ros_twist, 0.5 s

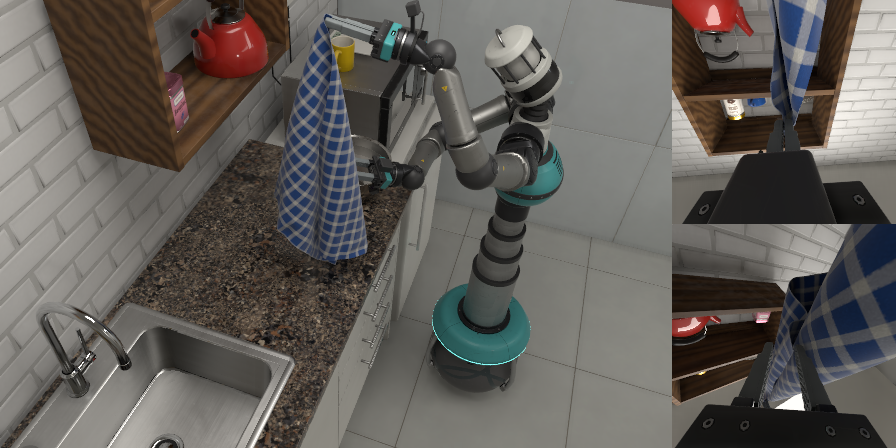R 438 349 1231, 69 59 42, -54 81 -23, 32. L 439 416 1655, 98 6 18, -5 100 -7, 2. Camera 8 1523 2241, 25 -67 -70, -93 -36 0

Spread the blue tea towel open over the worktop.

right_twist: {linear: {x: 0.014, y: 0.008, z: 0.007}, angular: {x: -0.02, y: 0.01, z: 0.03}}
right_gripper: {position: 0.000}
left_twist: {linear: {x: 0.000, y: 0.000, z: 0.000}, angular: {x: 0.00, y: 0.00, z: 0.00}}
left_gripper: {position: 0.000}
